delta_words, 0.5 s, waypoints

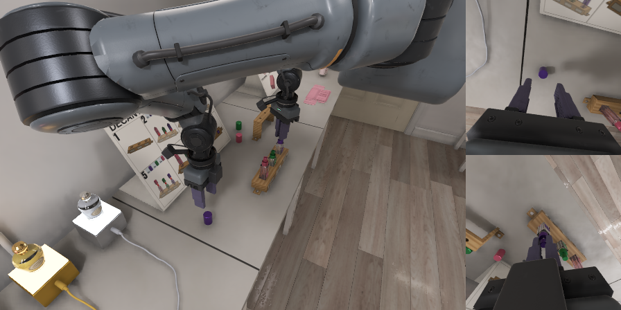R 174 530 754, 0 100 0, 50 0 -87, 12. L -70 527 463, 0 100 0, 46 0 89, 46. Camera 1440, 0 64 77, 100 0 0

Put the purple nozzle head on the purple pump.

R down 2 near 1 ccw 1 close 10
